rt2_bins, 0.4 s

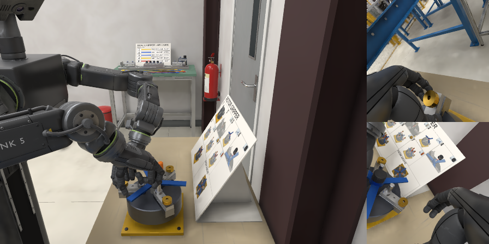R 445 -304 208, 0 0 -100, 91 42 0, 51, tips 13 7 104, 20 71 105, 5 71 105, -8 34 55, -18 33 50. L 379 -149 116, 0 -1 -100, 58 81 0, 33, tips 12 -19 104, 19 -68 106, 3 -61 106, -8 -34 55, -18 -32 50. Base. Camera 536 -757 542, 1 93 -38, 100 -2 -1

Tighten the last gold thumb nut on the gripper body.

0 127 129 129 128 127 128 93 128 128 128 128 128 128 128 128 128 128 128 128 128 128 128 133 118 128 128 127 190 164 128 128 128 128 128 128 128 128 128 128 128 128 128 128 128 128 128 128
